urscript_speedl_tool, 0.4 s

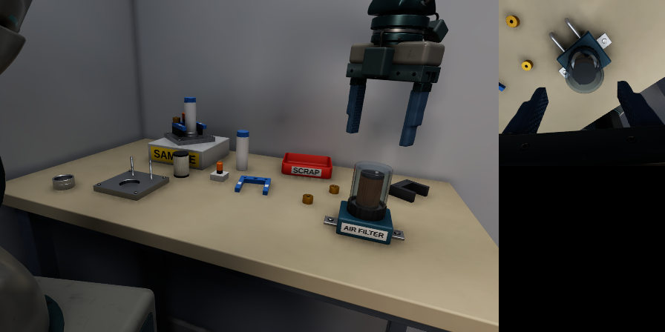R 196 84 435, -1 100 0, 58 1 -82, 78. Camera 1109, 1 32 95, 100 -4 0

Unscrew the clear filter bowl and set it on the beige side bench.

speedl(in_tool([0.004, -0.003, 0.007, 0.01, 0.00, 0.40]), a=5)
rq_move(74)
